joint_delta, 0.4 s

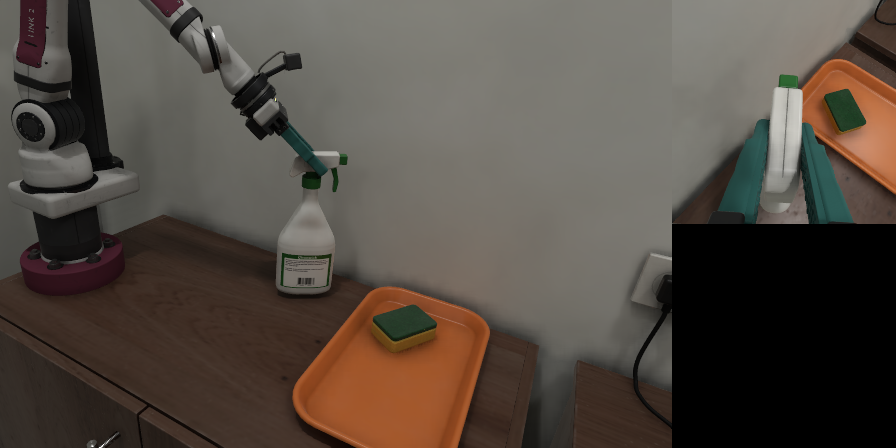R joints -20 5 126 59 15 102, 407 201 256, 57 42 -71, 59 -81 0, 24. Camera 765 -445 487, -40 82 -42, 88 47 8

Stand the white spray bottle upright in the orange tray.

R610552343322650544477
